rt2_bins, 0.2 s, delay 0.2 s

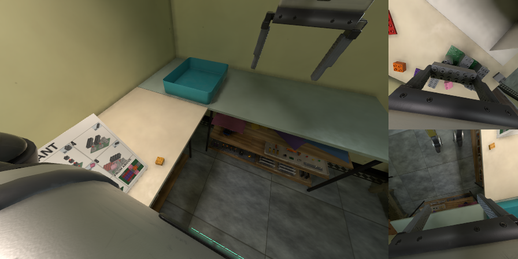R 444 -24 1219, 0 0 -100, 0 100 0, 110. L 9 630 888, 0 0 -100, -94 -34 0, 94. Base. Head 25 50. Camera 110 33 1345, 58 27 -77, 42 -91 0

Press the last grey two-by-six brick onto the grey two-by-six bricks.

0 128 128 128 128 128 128 0 114 124 129 128 128 104 59 128 128 128 128 128
